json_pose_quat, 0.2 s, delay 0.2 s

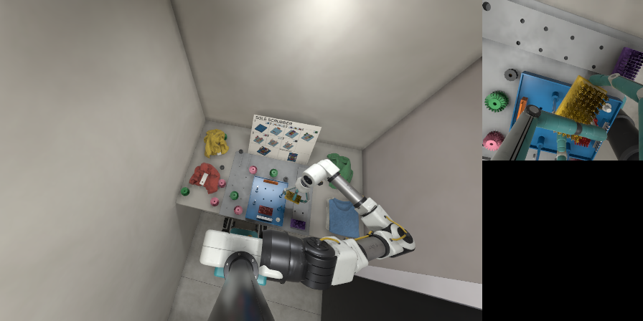R 352 -255 944, -2 4 -100, -96 28 3, 93, tips 0 53 154, 46 24 200, -47 25 200. Base. Camera 32 -2 2033, 40 7 -92, 16 -99 -1
{"arm": {"position": [0.352, -0.255, 0.944], "rotation": [0.001, -0.599, 0.800, 0.022], "gripper": 0.093, "thumb": [0.000, 0.053, 0.154], "index": [0.046, 0.024, 0.200], "middle": [-0.047, 0.025, 0.200]}, "base": [0.000, 0.000, 0.000]}

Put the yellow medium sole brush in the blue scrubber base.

{"arm": {"position": [0.348, -0.162, 0.945], "rotation": [-0.001, -0.667, 0.745, 0.002], "gripper": 0.078, "index": [0.019, 0.020, 0.197], "middle": [-0.019, 0.021, 0.197]}}
